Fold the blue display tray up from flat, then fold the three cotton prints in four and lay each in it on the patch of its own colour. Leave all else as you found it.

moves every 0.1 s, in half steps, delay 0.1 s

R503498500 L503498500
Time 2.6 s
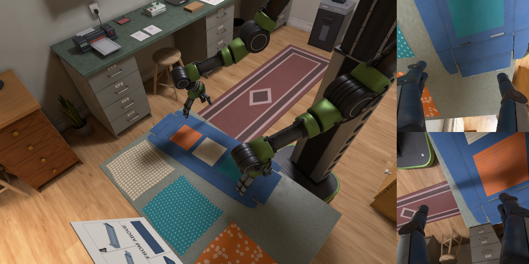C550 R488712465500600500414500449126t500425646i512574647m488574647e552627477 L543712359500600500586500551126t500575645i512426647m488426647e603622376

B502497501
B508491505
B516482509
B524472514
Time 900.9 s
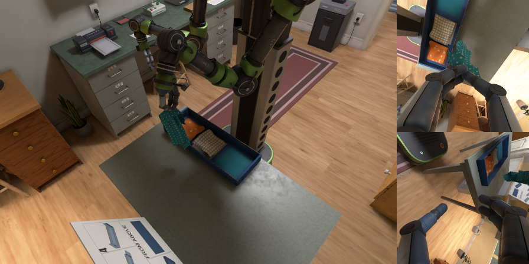C550 R422698541527567431525426437057t500462645i512537646m488536646e488662543 L466652407500600500453500412000t500507644i512499645m488496647e533654446

hold
hold
hold
hold
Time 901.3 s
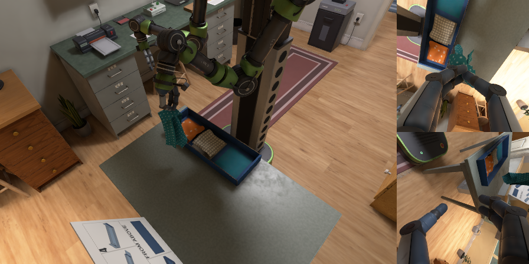C550 R422698541527567431525426437057t500462645i512537646m488536646e488662543 L466652408500600500453500412000t500507644i512499645m488496647e533654446

hold
hold
hold
hold
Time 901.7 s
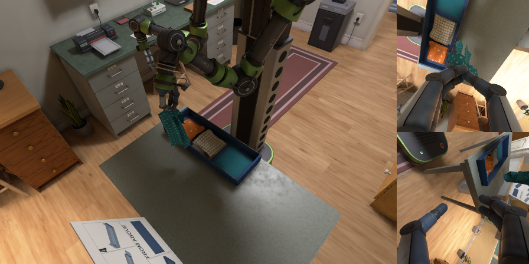C550 R422698541527567431525426437057t500462645i512537646m488536646e488662543 L466652407500600500453500412000t500507644i512499645m488496647e533654446

hold
hold
hold
hold
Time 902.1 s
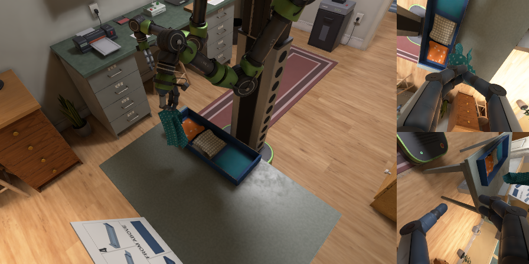C550 R422698541527567431525426437057t500462645i512537646m488536646e488662543 L466652408500600500453500412000t500507644i512499645m488496647e533654446

hold
hold
hold
hold
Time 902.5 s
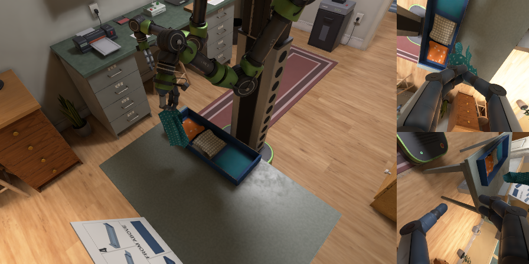C550 R422698541527567431525426437057t500462645i512537646m488536646e488662543 L466652407500600500453500412000t500507644i512499645m488496647e533654446

hold
hold
hold
hold
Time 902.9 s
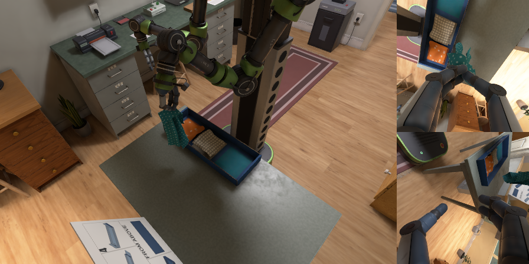C550 R422698541527567431525426437057t500462645i512537646m488536646e488662543 L466652407500600500453500412000t500507644i512499645m488496647e533654446

hold
hold
hold
hold
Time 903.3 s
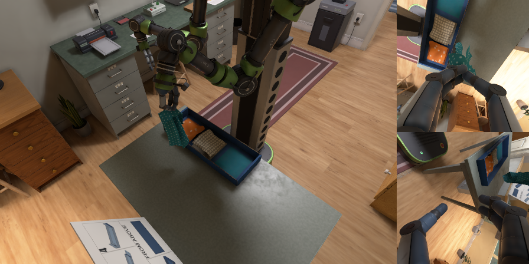C550 R422698541527567431525426437057t500462645i512537646m488536646e488662543 L466652407500600500453500412000t500507644i512499645m488496647e533654446

hold
hold
hold
hold
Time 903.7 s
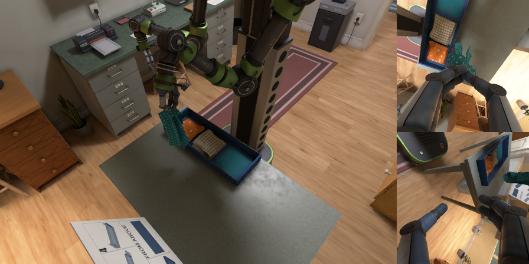C550 R422698541527567431525426437057t500462645i512537646m488536646e488662543 L466652407500600500453500412000t500507644i512499645m488496647e533654446

hold
hold
hold
hold
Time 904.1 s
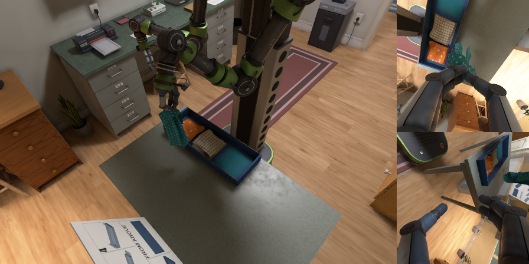C550 R422698541527567431525426437057t500462645i512537646m488536646e488662543 L466652407500600500453500412000t500507644i512499645m488496647e533654446

hold
hold
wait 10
R493506470493506501500 L496502501
R487506438484510500500 L492502496
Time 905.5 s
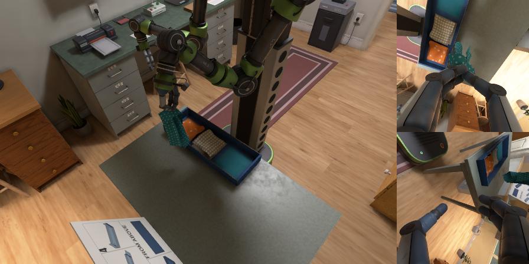C550 R421698539526566430524425438057t500462645i512537646m488536646e488662543 L466652407500600500453500412000t500507644i512499645m488496647e533654446

R485506411479514500500 L490502495
R487506401476516497500 L489502493
R490504398475518495500 L488500495
R493500399474520494500 L488500495
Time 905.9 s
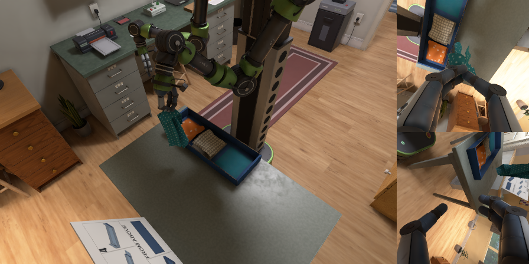C550 R419698525521558421519419445057t500462645i512537646m488536646e490662541 L465652406500600500453500412000t500507644i512499645m488496647e532653445

R495496399472520492500 L488500495
R500494398471520488500 L488502495498502501500
R504494397471522485500 L488502495
R508492399472522482500 L488502495
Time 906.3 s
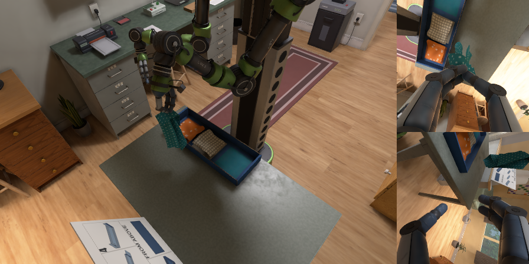C550 R419697508515545412509411456057t500462645i512537646m488536646e494662540 L463652405500600500453500412000t500507644i512499645m488496647e530652445

R514490399472522479500 L488500495
R518486401471522475500 L488500495
R519484402471522472500 L488502495
R523484407471522469500 L488502495
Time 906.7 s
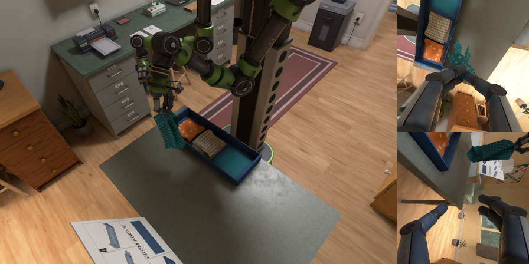C550 R421694491508529405493405470057t500462645i512537646m488536646e498662539 L461652403500600500452500412000t500507644i512499645m488496647e529652444

R526486413473520468500 L488502495
R528486419475520464500 L488500495
R530486424476518463500 L488500495
R531486429478518461500 L486500496500502500500
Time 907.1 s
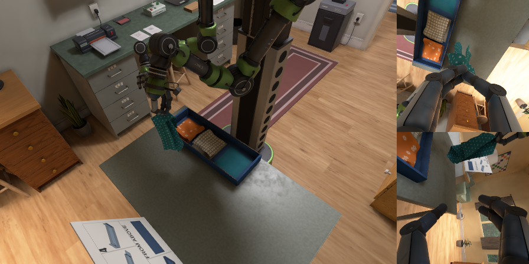C550 R425690477501515401473405485057t500462645i512537646m488536646e502662540 L459652402500600500452500412000t500507644i512499645m488496647e528651443

R534488435479516460500 L488502495
R536490441482514457500 L488502495
R536490446485514458500 L488502495
R537492450485512458500 L488502495
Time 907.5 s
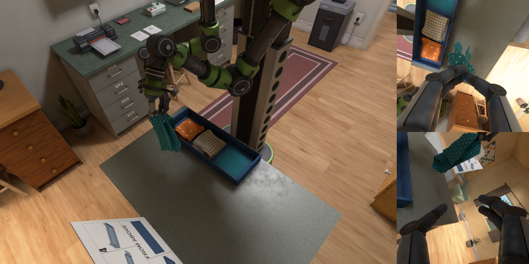C550 R431687465494504400449414500057t500462645i512537646m488536646e506662541 L457652401500600500452500413000t500507644i512499645m488496647e527650443

R536494453487512456500 L488502495
R538496458488510455500 L488500495
R537498460491508455500 L488500495
R540500464491508455500 L488500495
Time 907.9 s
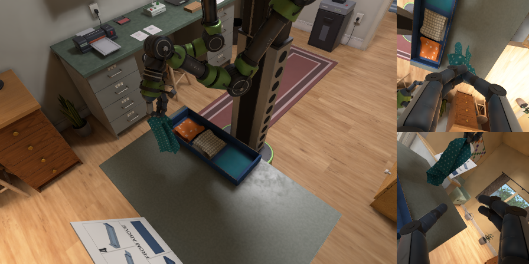C550 R436686458489500401432427508057t500462645i512537646m488536646e509662543 L456652400500600500452500412000t500507644i512499645m488496647e525649442

R540500466492506454500 L488502495
R541502471492506454500 L488502495
R540502473495504454500 L488502495
R542504475495504454500 L488502495
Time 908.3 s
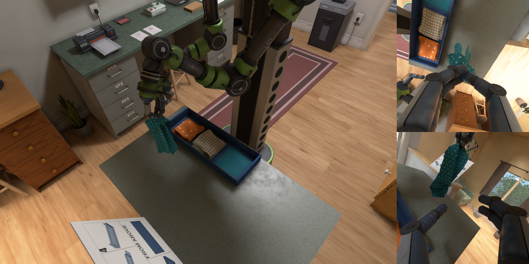C550 R443686452485499401416447513057t500462645i512537646m488536646e512661545 L454652398500600500452500412000t500507644i512499645m488496647e524648441

R542506478498504454500 L488500495500502500500
R543506479498502454500 L488500495
R543508482500502453500 L488500495
R544508484500500453500 L488502495
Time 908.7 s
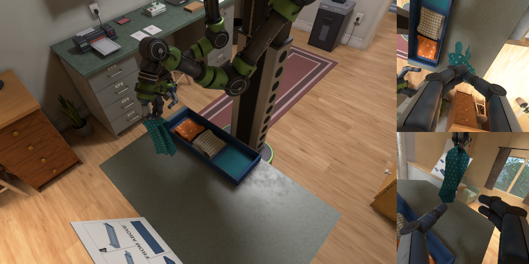C550 R450686448483502401406470515057t500462645i512537646m488536646e514661548 L452652397500600500451500413000t500507644i512499645m488496647e523647440

R545510485501500452500 L488502495
R543510489502498456500 L489502496
R532508494501498467500 L492502496
R517506499
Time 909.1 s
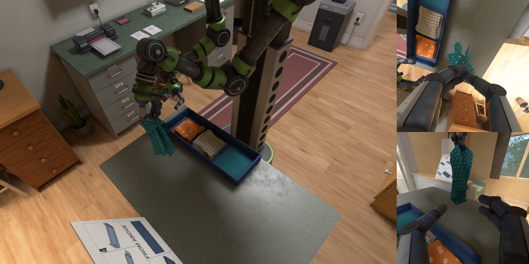C550 R457687446484507401401493515057t500462645i512537646m488536646e516660550 L450652396500600500451500413000t500507644i512499645m488496647e522647440

hold
hold
L498500504
hold
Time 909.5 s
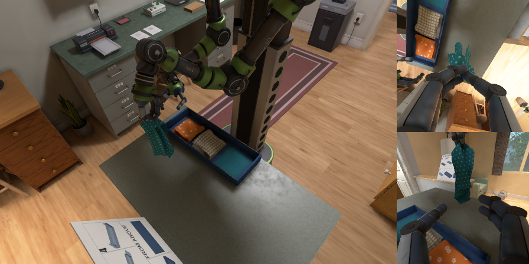C550 R458688445485507401401497515057t500462645i512537646m488536646e516660551 L450652395500600500451500413000t500507644i512499645m488496647e522647440

hold
hold
R495506504 L497502505
R494508505 L495504507
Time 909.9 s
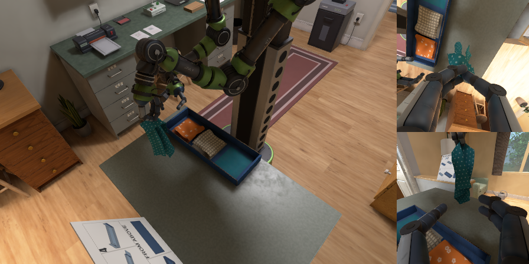C550 R458688445485507401401496515057t500462645i512537646m488536646e516660550 L450652396499600500451500413000t500507644i512499645m488496647e521646440

hold
hold
hold
hold
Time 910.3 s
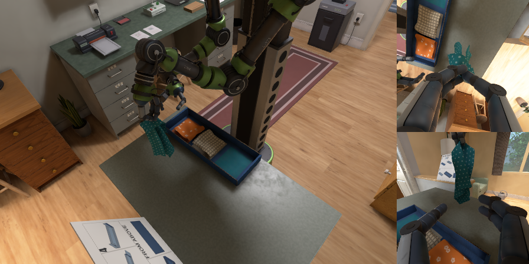C550 R457688445485507401401496515057t500462645i512537646m488536646e515660550 L450653396500600500451500413000t500507644i512499645m488496647e521646440

R498502504
hold
hold
hold
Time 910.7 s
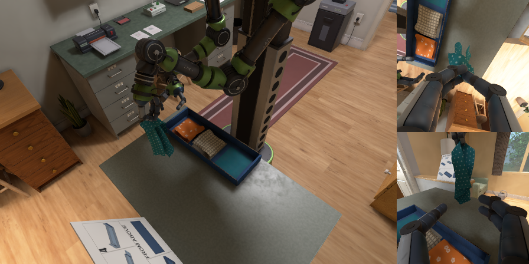C550 R457688445485507401401496515057t500462645i512537646m488536646e515660550 L450653396499600500451500413000t500507644i512499645m488496647e521646440

hold
hold
hold
hold
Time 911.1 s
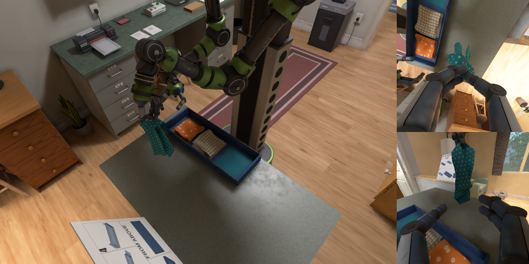C550 R457688445485507401401496515057t500462645i512537646m488536646e515660550 L450653396500600500451500413000t500507644i512499645m488496647e521646440

hold
hold
hold
hold
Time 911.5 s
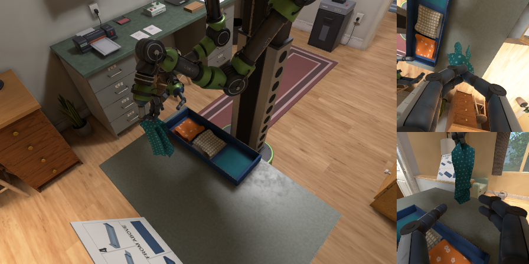C550 R457688445485507401401496515057t500462645i512537646m488536646e515660550 L450653396500600500451500413000t500507644i512499645m488496647e521646440

hold
hold
hold
hold
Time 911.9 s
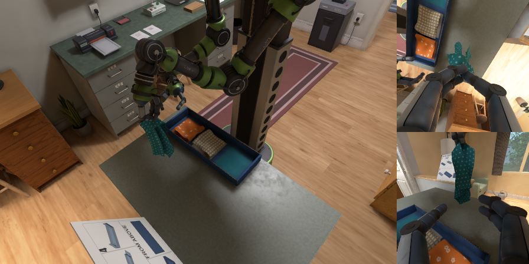C550 R457688445485507401401496515057t500462645i512537646m488536646e515660550 L450653396499600500451500413000t500507644i512499645m488496647e521646440

hold
hold
hold
hold
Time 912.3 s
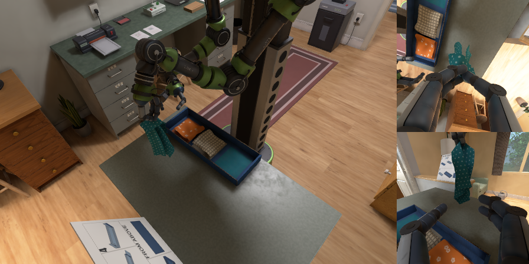C550 R457688445485507401401496515057t500462645i512537646m488536646e515660550 L450653396499600500451500413000t500507644i512499645m488496647e521646440

hold
hold
hold
hold
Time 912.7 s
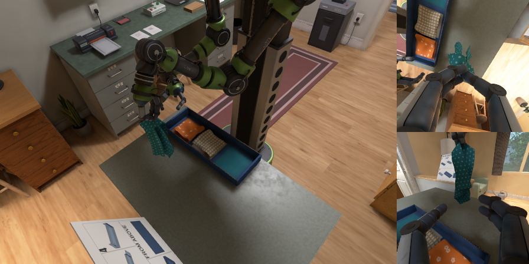C550 R457688445485507401401496515057t500462645i512537646m488536646e515660550 L450653396500600500451500413000t500507644i512499645m488496647e521646440

hold
hold
hold
hold
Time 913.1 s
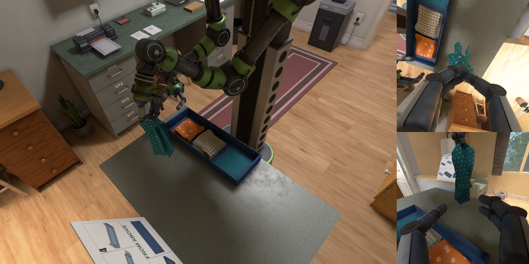C550 R457688445485507401401496515057t500462645i512537646m488536646e515660550 L450653396499600500451500413000t500507644i512499645m488496647e521646440

hold
hold
hold
hold
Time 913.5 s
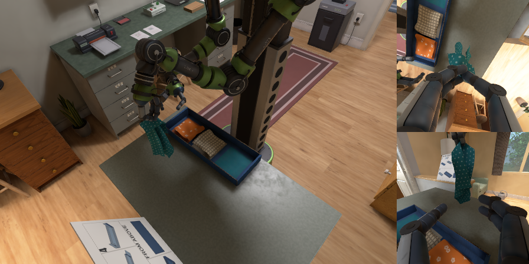C550 R457688445485507401401496515057t500462645i512537646m488536646e515660550 L450653396499600500451500413000t500507644i512499645m488496647e521646440

hold
hold
hold
hold
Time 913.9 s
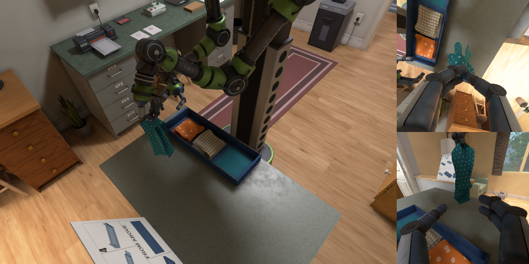C550 R457688445485507401401496515057t500462645i512537646m488536646e515660550 L450653396499600500451500413000t500507644i512499645m488496647e521646440

hold
hold
hold
hold
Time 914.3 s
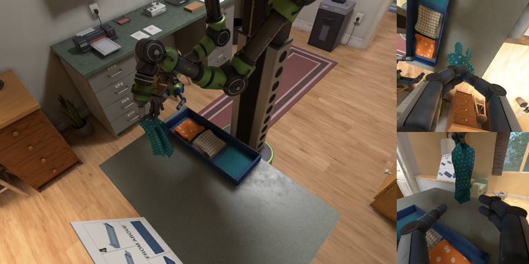C550 R457688445485507401401496515057t500462645i512537646m488536646e515660550 L450653396500600500451500413000t500507644i512499645m488496647e521646440

hold
hold
hold
hold
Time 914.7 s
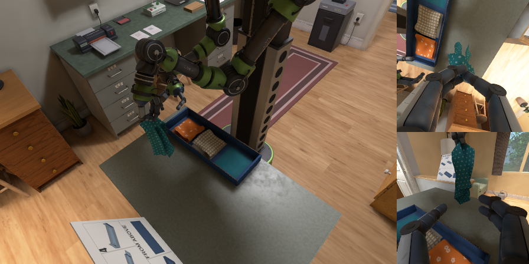C550 R457688445485507401401496515057t500462645i512537646m488536646e515660550 L450653396499600500451500413000t500507644i512499645m488496647e521646440

hold
hold
hold
hold
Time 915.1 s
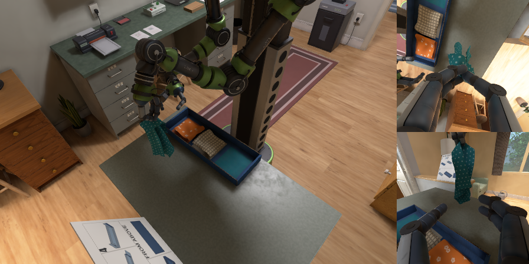C550 R457688445485507401401496515057t500462645i512537646m488536646e515660550 L450653396499600500451500413000t500507644i512499645m488496647e521646440

hold
hold
hold
hold
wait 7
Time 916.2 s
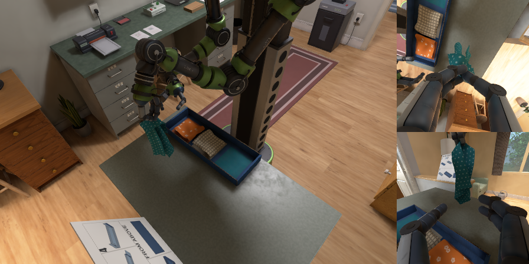C550 R457688445485507401401496515057t500462645i512537646m488536646e515660550 L450653396499600500451500413000t500507644i512499645m488496647e521646440

hold
hold
hold
hold
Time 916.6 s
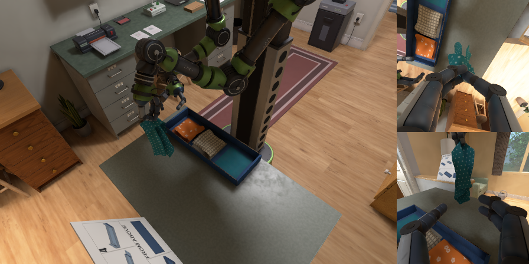C550 R457688445485507401401496515057t500462645i512537646m488536646e515660550 L450653396499600500451500413000t500507644i512499645m488496647e521646440

hold
hold
hold
hold
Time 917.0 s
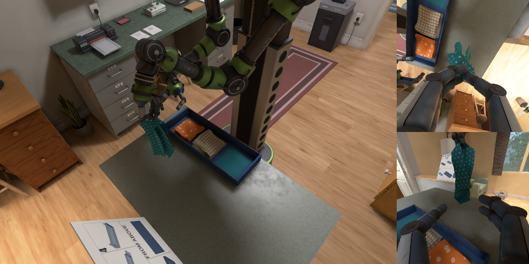C550 R457688445485507401401496515057t500462645i512537646m488536646e515660550 L450653396499600500451500413000t500507644i512499645m488496647e521646440

hold
hold
hold
hold
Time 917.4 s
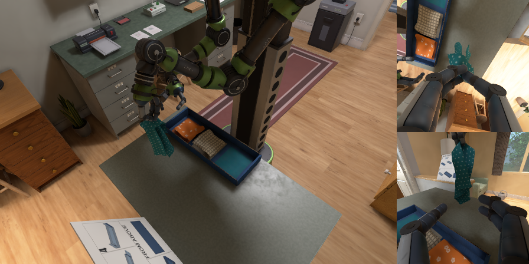C550 R457688445485507401401496515057t500462645i512537646m488536646e515660550 L450653396499600500451500413000t500507644i512499645m488496647e521646440

hold
hold
hold
hold
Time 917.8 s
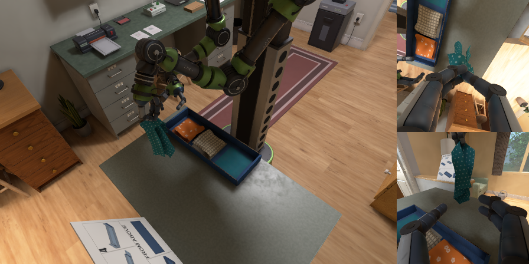C550 R457688445485507401401496515057t500462645i512537646m488536646e515660550 L450653396499600500451500413000t500507644i512499645m488496647e521646440

hold
hold
hold
hold
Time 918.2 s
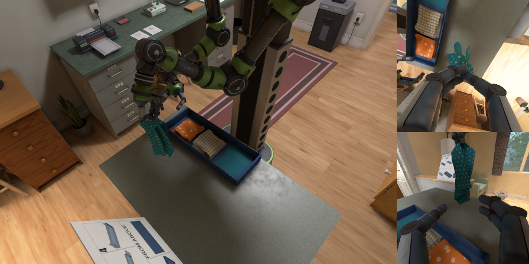C550 R457688445485507401401496515057t500462645i512537646m488536646e515660550 L450653396499600500451500413000t500507644i512499645m488496647e521646440

hold
hold
hold
hold
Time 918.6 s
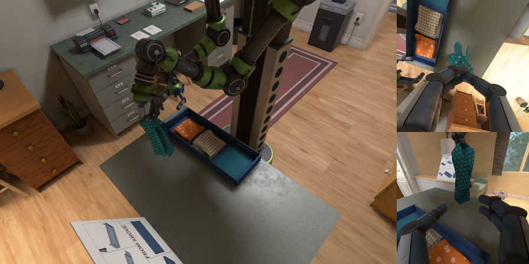C550 R457688445485507401401496515057t500462645i512537646m488536646e515660550 L450653396499600500451500413000t500507644i512499645m488496647e521646440

hold
hold
hold
hold
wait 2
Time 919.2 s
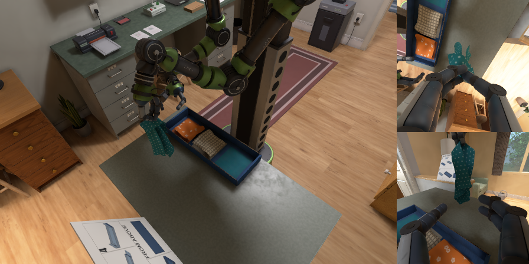C550 R457688445485507401401496515057t500462645i512537646m488536646e515660550 L450653396499600500451500413000t500507644i512499645m488496647e521646440

hold
hold
hold
hold
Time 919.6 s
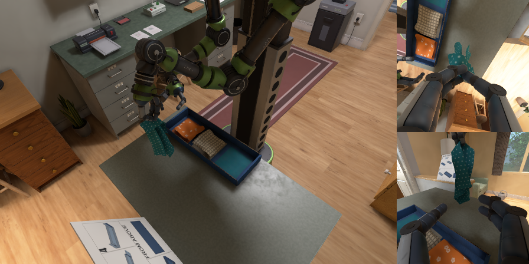C550 R457688445485507401401496515057t500462645i512537646m488536646e515660550 L450653396499600500451500413000t500507644i512499645m488496647e521646440

hold
hold
hold
hold
